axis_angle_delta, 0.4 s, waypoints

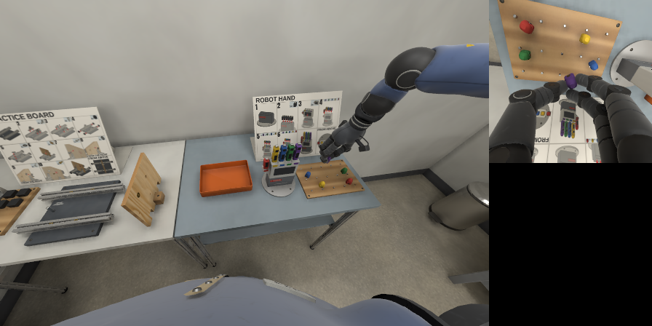R 636 -303 116, 11 14 -98, -33 94 9, 3, tips 0 -16 175, 15 17 178, -15 3 175. Base. Camera 133 0 614, 66 7 -75, 9 -100 -1

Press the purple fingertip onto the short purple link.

position: -2.2 8.3 9.7; rotation: 0.02 0.02 1.00 25.0; gripper: 0.0; thumb: 0.0 0.6 -0.2; index: 0.0 -1.0 -0.3; middle: 0.0 0.0 0.0
base: 0.0 0.0 0.0
